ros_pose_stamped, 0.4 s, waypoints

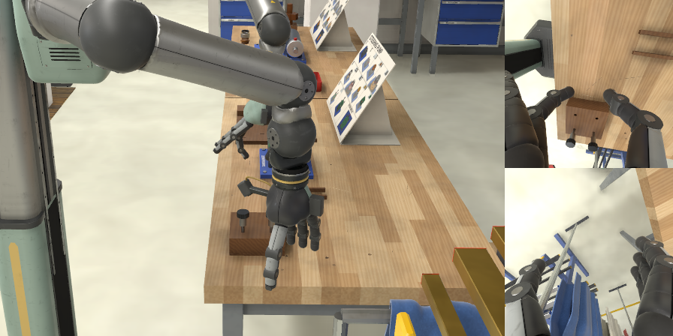R 476 -416 190, 1 2 -100, 43 90 3, 122, tips 0 -71 144, 23 69 147, 0 69 147, -23 69 147. L 424 142 149, -10 0 -100, 99 5 -10, 39, tips 0 29 144, 23 -98 133, 0 -28 146, -23 -102 130. Base. Camera 415 -1407 806, 0 91 -41, 100 1 1
right_pose: {position: {x: 0.4764, y: -0.4156, z: 0.1902}, orientation: {x: 0.220, y: 0.975, z: 0.013, w: 0.002}}
right_gripper: {position: 0.1223}
right_thumb: {thumb_x: 0.0000, thumb_y: -0.0706, thumb_z: 0.1444}
right_index: {index_x: 0.0230, index_y: 0.0686, index_z: 0.1467}
right_middle: {middle_x: 0.0000, middle_y: 0.0693, middle_z: 0.1471}
right_ring: {ring_x: -0.0230, ring_y: 0.0687, ring_z: 0.1467}
left_pose: {position: {x: 0.4243, y: 0.1421, z: 0.1487}, orientation: {x: -0.687, y: -0.725, z: 0.035, w: 0.036}}
left_gripper: {position: 0.0392}
left_thumb: {thumb_x: 0.0000, thumb_y: 0.0291, thumb_z: 0.1444}
left_index: {index_x: 0.0230, index_y: -0.0981, index_z: 0.1332}
left_middle: {middle_x: 0.0000, middle_y: -0.0277, middle_z: 0.1464}
left_ring: {ring_x: -0.0230, ring_y: -0.1021, ring_z: 0.1296}
base: {forward: 0.0000, left: 0.0000, turn_left: 0.000}

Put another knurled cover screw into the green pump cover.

right_pose: {position: {x: 0.4765, y: -0.4157, z: 0.1902}, orientation: {x: 0.220, y: 0.975, z: 0.013, w: 0.002}}
right_gripper: {position: 0.1224}
right_thumb: {thumb_x: 0.0000, thumb_y: -0.0705, thumb_z: 0.1445}
right_index: {index_x: 0.0230, index_y: 0.0694, index_z: 0.1471}
right_middle: {middle_x: 0.0000, middle_y: 0.0693, middle_z: 0.1470}
right_ring: {ring_x: -0.0230, ring_y: 0.0686, ring_z: 0.1468}
left_pose: {position: {x: 0.4047, y: -0.0046, z: 0.1324}, orientation: {x: -0.688, y: -0.724, z: 0.036, w: 0.034}}
left_gripper: {position: 0.0389}
left_thumb: {thumb_x: 0.0000, thumb_y: 0.0293, thumb_z: 0.1444}
left_index: {index_x: 0.0230, index_y: -0.1021, index_z: 0.1292}
left_middle: {middle_x: 0.0000, middle_y: -0.0279, middle_z: 0.1463}
left_ring: {ring_x: -0.0230, ring_y: -0.1022, ring_z: 0.1295}
base: {forward: -0.0001, left: -0.0001, turn_left: 0.000}
